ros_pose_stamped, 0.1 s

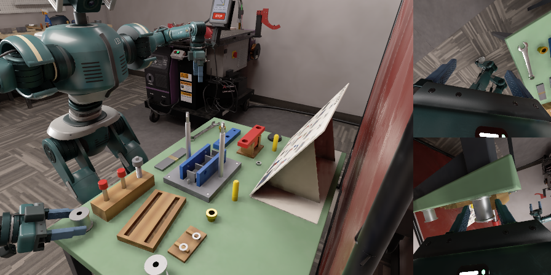R 385 -357 24, 39 84 -37, -91 42 0, 57. L 210 430 181, 0 0 -100, 71 -71 0, 110. Base. Camera 897 -572 522, -47 74 -49, 84 54 1
right_pose: {position: {x: 0.3855, y: -0.3567, z: 0.0243}, orientation: {x: -0.445, y: 0.699, z: 0.300, w: 0.473}}
right_gripper: {position: 0.0567}
left_pose: {position: {x: 0.2103, y: 0.4297, z: 0.1813}, orientation: {x: 0.924, y: 0.383, z: 0.001, w: 0.002}}
left_gripper: {position: 0.1100}
base: {forward: 0.0000, left: 0.0000, turn_left: 0.000}

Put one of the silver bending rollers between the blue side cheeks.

right_pose: {position: {x: 0.3855, y: -0.3567, z: 0.0243}, orientation: {x: -0.445, y: 0.700, z: 0.300, w: 0.472}}
right_gripper: {position: 0.0184}
base: {forward: -0.0001, left: 0.0000, turn_left: 0.000}
